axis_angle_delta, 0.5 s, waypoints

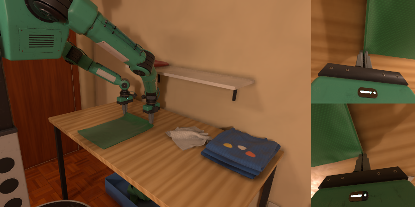R 669 -96 46, 4 0 -100, 100 0 4, 2. L 646 147 44, 1 0 -100, -100 0 -1, 3. Base. Camera -225 -965 584, 69 65 -32, 69 -72 4

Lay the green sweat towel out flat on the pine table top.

right position: 0.7 -0.1 -2.0; rotation: -0.23 -0.97 0.01 2.1; gripper: 0.0
left position: 0.6 0.1 -1.6; rotation: 0.41 -0.88 0.24 0.5; gripper: 0.1
base: 0.0 0.0 0.0
